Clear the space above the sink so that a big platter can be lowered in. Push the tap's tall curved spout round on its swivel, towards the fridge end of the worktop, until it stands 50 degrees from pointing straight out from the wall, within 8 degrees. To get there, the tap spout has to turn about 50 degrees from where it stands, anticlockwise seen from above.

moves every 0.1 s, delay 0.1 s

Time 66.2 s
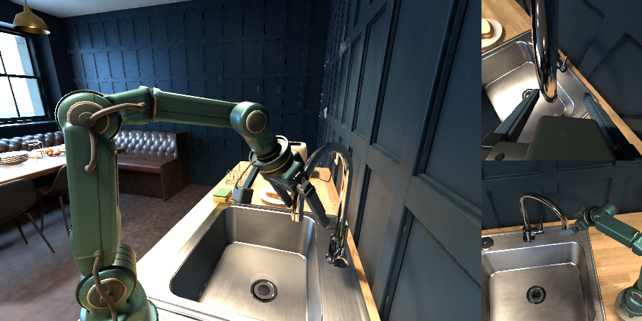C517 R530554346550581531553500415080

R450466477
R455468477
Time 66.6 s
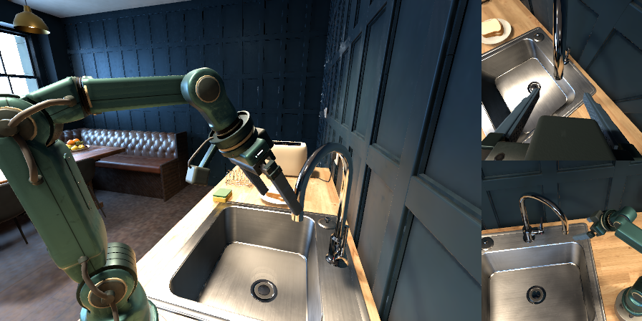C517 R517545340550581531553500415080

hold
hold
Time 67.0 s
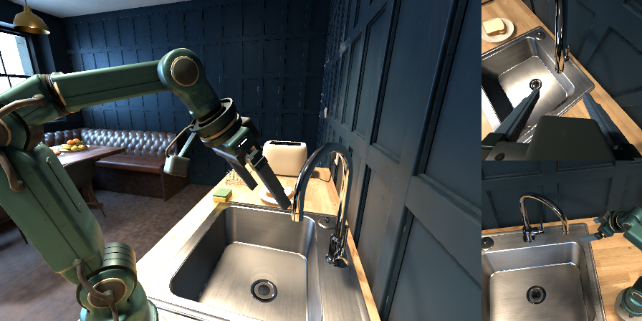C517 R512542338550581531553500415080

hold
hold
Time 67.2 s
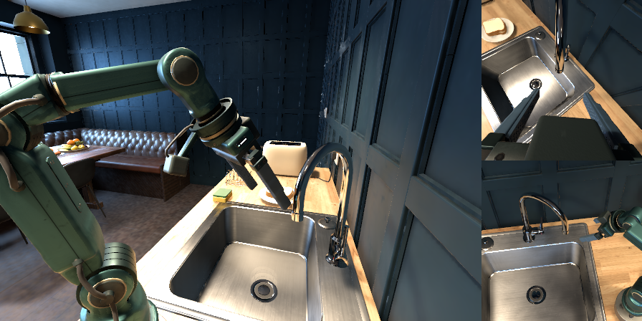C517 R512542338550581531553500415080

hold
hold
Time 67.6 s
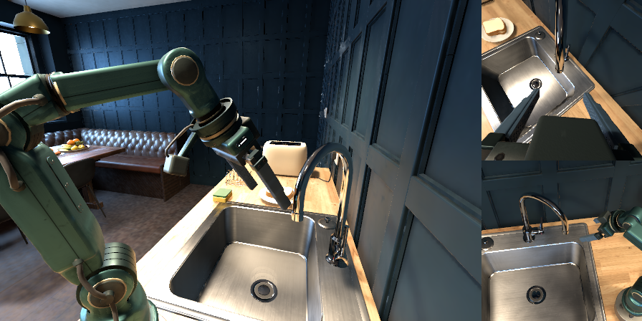C517 R512542338550581531553500415080

hold
hold
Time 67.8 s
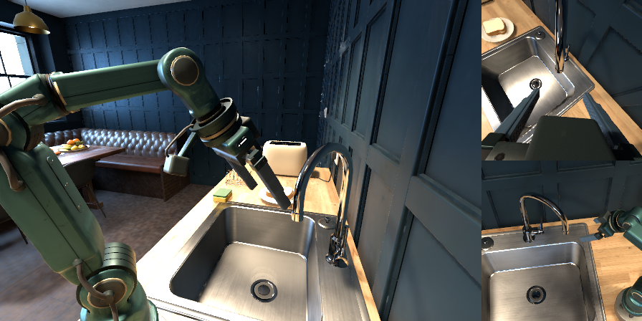C517 R512542338550581531553500415080

done
